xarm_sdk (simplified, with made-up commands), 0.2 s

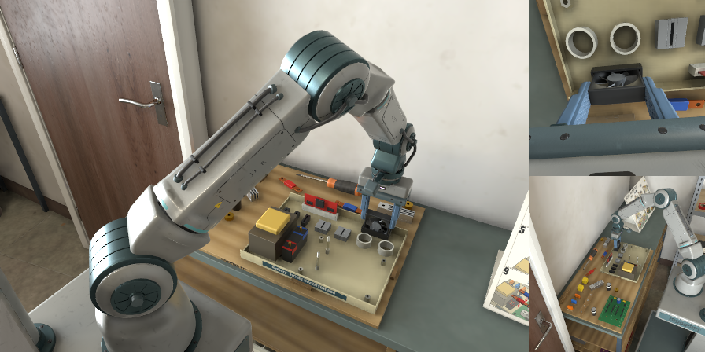R 589 -200 62, 0 0 -100, -6 100 0, 59. Base. Camera -158 -390 702, 67 47 -57, 56 -83 -2
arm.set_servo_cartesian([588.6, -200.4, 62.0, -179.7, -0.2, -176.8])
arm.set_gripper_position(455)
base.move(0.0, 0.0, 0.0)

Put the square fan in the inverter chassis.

arm.set_servo_cartesian([588.7, -200.4, 61.9, -179.6, -0.2, -176.8])
arm.set_gripper_position(563)
